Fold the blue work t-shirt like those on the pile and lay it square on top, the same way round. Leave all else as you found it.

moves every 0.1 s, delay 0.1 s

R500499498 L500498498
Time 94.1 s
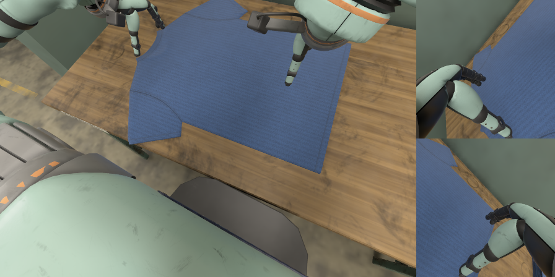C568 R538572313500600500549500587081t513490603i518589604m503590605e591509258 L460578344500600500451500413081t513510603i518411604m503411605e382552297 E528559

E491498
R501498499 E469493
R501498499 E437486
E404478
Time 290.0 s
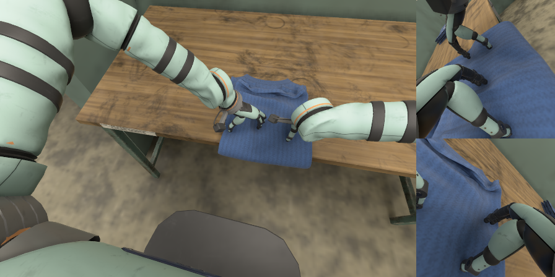C562 R563626320500600501556499583079t515494603i517581606m503590605e610552268 L525626323501600499401500487081t513508603i517420606m503410605e447533319 E514552

hold
Rm501500500
Lt500499500i500501500
Li500500499
Lm500500499
Li500499500
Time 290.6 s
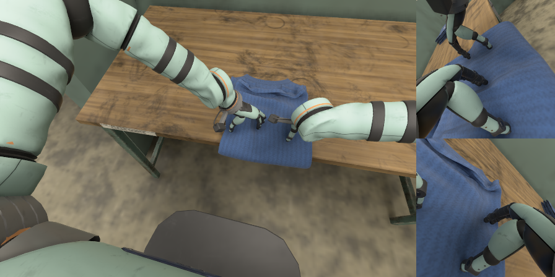C562 R563626320500600501557499582079t515494603i518581606m504590605e610552268 L525626323501600499401501487078t514506603i517420606m503410606e447533319 E514552

Li500501501
hold
Li500501500
R499499498m499500500 L499500498
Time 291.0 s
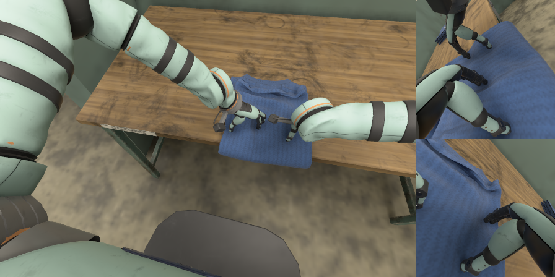C562 R563626320500600501557499582079t515494603i518581606m504590605e610552268 L525626323501600499401500487079t514506603i517420607m503410605e447533319 E514552

R499499497 L499500497i500499500
R499500495m499499500 L499500495i500499500
R498500494 L498499493
R498499493t499500500 L498500493m500501501
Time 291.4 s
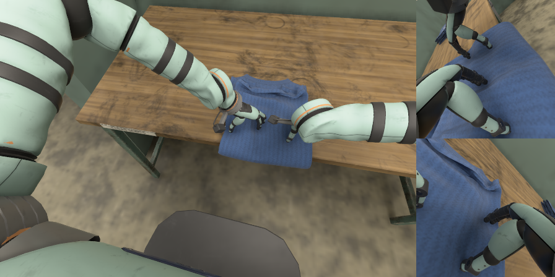C562 R563626319500600501557499582079t515495603i518582606m503590605e610552267 L525626322501600499401500487079t513506603i517419606m503410605e446534319 E514552

R498499494 L499500493
R498500495i500499500m500499500 L499500494i500499500
R499500496 L498500495
Ri499498500 Li500499499
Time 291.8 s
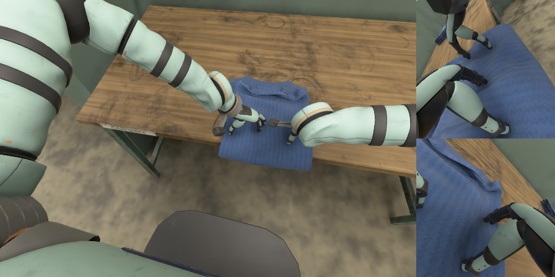C562 R562626317500600501557499582079t514495603i518582606m503590605e610552267 L525626320501600499401500487079t513506603i517418606m503410605e445536320 E514552

Lm501501500
Li501499499
Ri500498501 Lm501502500
Li501501501
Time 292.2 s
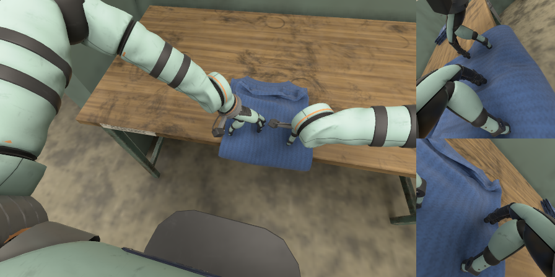C562 R562626317500600501557499582078t514495603i517581606m503590605e610552267 L524626319501600499401500487080t513506603i517417605m504410605e444536320 E514552

Ri500497501m500499501 Li500502501
hold
Ri500498500 Li500502500
R498498498 L500499499i500502500
R498495498i501499500 L499496498m500501501
